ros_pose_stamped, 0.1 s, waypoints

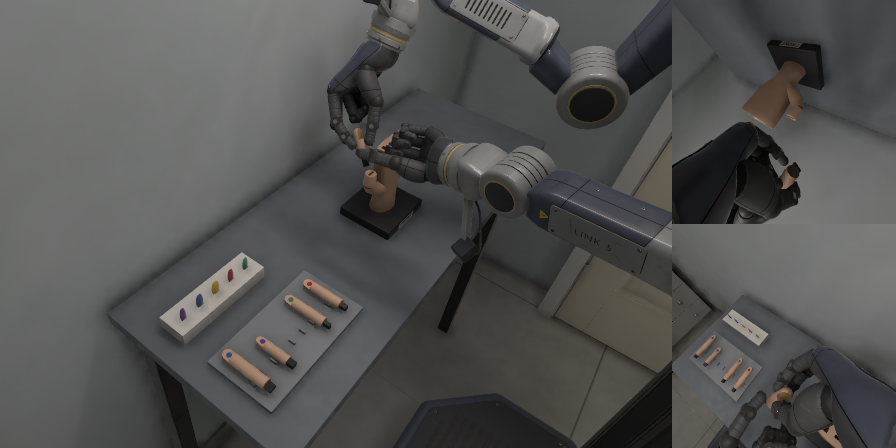R 461 30 226, -54 34 -77, 84 27 -47, 9, tips 15 35 123, 24 59 125, 5 60 125, -10 42 57, -20 38 54. L 442 33 210, 96 27 -8, -20 84 50, 16, tips 15 -25 124, 15 -69 125, 6 -44 74, -10 -40 66, -22 -39 60. Base. Camera 153 576 650, 38 -61 -69, -80 -59 9
right_pose: {position: {x: 0.4611, y: 0.0298, z: 0.2258}, orientation: {x: -0.601, y: -0.723, z: 0.047, w: 0.338}}
right_gripper: {position: 0.0089}
right_thumb: {thumb_x: 0.0151, thumb_y: 0.0355, thumb_z: 0.1234}
right_index: {index_x: 0.0240, index_y: 0.0591, index_z: 0.1248}
right_middle: {middle_x: 0.0049, middle_y: 0.0597, middle_z: 0.1247}
right_ring: {ring_x: -0.0096, ring_y: 0.0416, ring_z: 0.0566}
right_little: {little_x: -0.0201, little_y: 0.0385, little_z: 0.0536}
left_pose: {position: {x: 0.4424, y: 0.0331, z: 0.2100}, orientation: {x: 0.094, y: 0.727, z: 0.266, w: 0.626}}
left_gripper: {position: 0.0158}
left_thumb: {thumb_x: 0.0155, thumb_y: -0.0253, thumb_z: 0.1243}
left_index: {index_x: 0.0154, index_y: -0.0685, index_z: 0.1254}
left_middle: {middle_x: 0.0064, middle_y: -0.0436, middle_z: 0.0740}
left_ring: {ring_x: -0.0096, ring_y: -0.0403, ring_z: 0.0660}
left_little: {little_x: -0.0215, little_y: -0.0391, little_z: 0.0598}
base: {forward: 0.0000, left: 0.0000, turn_left: 0.000}

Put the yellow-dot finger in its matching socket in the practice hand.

right_pose: {position: {x: 0.4622, y: 0.0297, z: 0.2264}, orientation: {x: -0.605, y: -0.723, z: 0.045, w: 0.330}}
right_gripper: {position: 0.0000}
right_thumb: {thumb_x: 0.0185, thumb_y: 0.0620, thumb_z: 0.1114}
right_index: {index_x: 0.0214, index_y: 0.0444, index_z: 0.1191}
right_middle: {middle_x: 0.0051, middle_y: 0.0452, middle_z: 0.1177}
right_ring: {ring_x: -0.0097, ring_y: 0.0404, ring_z: 0.0575}
right_little: {little_x: -0.0196, little_y: 0.0388, little_z: 0.0539}
left_pose: {position: {x: 0.4183, y: 0.0314, z: 0.2087}, orientation: {x: 0.094, y: 0.727, z: 0.266, w: 0.626}}
left_gripper: {position: 0.0162}
left_thumb: {thumb_x: 0.0156, thumb_y: -0.0250, thumb_z: 0.1243}
left_index: {index_x: 0.0153, index_y: -0.0682, index_z: 0.1253}
left_middle: {middle_x: 0.0064, middle_y: -0.0432, middle_z: 0.0743}
left_ring: {ring_x: -0.0096, ring_y: -0.0405, ring_z: 0.0654}
left_little: {little_x: -0.0214, little_y: -0.0391, little_z: 0.0599}
base: {forward: 0.0008, left: -0.0002, turn_left: 0.000}
